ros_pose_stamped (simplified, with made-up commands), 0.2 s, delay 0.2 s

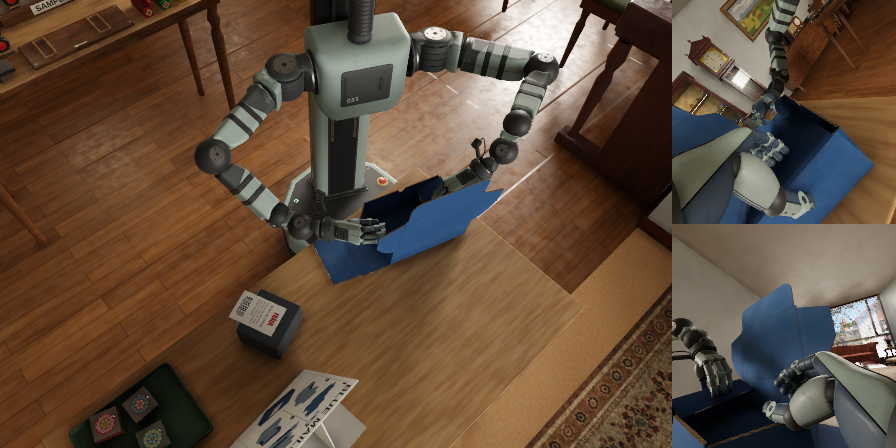R 480 -72 859, -14 95 -26, 85 25 46, 20, tips 13 24 104, 18 56 105, 4 56 105, -9 58 102. L 447 133 848, 3 -20 -98, -14 97 -20, 54, tips 13 -6 104, 18 -73 106, 4 -73 105, -10 -75 102. Base. Camera 1161 -399 2017, -52 16 -84, 28 96 1
right_pose: {position: {x: 0.4797, y: -0.0718, z: 0.8587}, orientation: {x: -0.356, y: -0.711, z: -0.498, w: 0.346}}
right_gripper: {position: 0.0195}
right_thumb: {thumb_x: 0.0127, thumb_y: 0.0238, thumb_z: 0.1044}
right_index: {index_x: 0.0177, index_y: 0.0559, index_z: 0.1049}
right_middle: {middle_x: 0.0036, middle_y: 0.0561, middle_z: 0.1048}
right_ring: {ring_x: -0.0095, ring_y: 0.0575, ring_z: 0.1019}
left_pose: {position: {x: 0.4469, y: 0.1329, z: 0.8479}, orientation: {x: -0.073, y: 0.992, z: -0.099, w: 0.007}}
left_gripper: {position: 0.0543}
left_thumb: {thumb_x: 0.0128, thumb_y: -0.0061, thumb_z: 0.1045}
left_index: {index_x: 0.0177, index_y: -0.0728, index_z: 0.1056}
left_middle: {middle_x: 0.0037, middle_y: -0.0732, middle_z: 0.1051}
left_ring: {ring_x: -0.0104, ring_y: -0.0746, ring_z: 0.1020}
base: {forward: 0.0000, left: 0.0000, turn_left: 0.000}

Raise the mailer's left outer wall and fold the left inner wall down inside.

right_pose: {position: {x: 0.4798, y: -0.0711, z: 0.8544}, orientation: {x: -0.360, y: -0.708, z: -0.495, w: 0.351}}
right_gripper: {position: 0.0206}
right_thumb: {thumb_x: 0.0124, thumb_y: 0.0227, thumb_z: 0.1045}
right_index: {index_x: 0.0176, index_y: 0.0556, index_z: 0.1049}
right_ring: {ring_x: -0.0105, ring_y: 0.0573, ring_z: 0.1020}
left_pose: {position: {x: 0.4473, y: 0.1343, z: 0.8365}, orientation: {x: -0.074, y: 0.996, z: -0.042, w: 0.003}}
left_gripper: {position: 0.0571}
left_thumb: {thumb_x: 0.0124, thumb_y: -0.0037, thumb_z: 0.1044}
left_index: {index_x: 0.0177, index_y: -0.0743, index_z: 0.1056}
left_middle: {middle_x: 0.0027, middle_y: -0.0733, middle_z: 0.1051}
left_ring: {ring_x: -0.0104, ring_y: -0.0745, ring_z: 0.1020}
base: {forward: 0.0001, left: 0.0001, turn_left: 0.000}
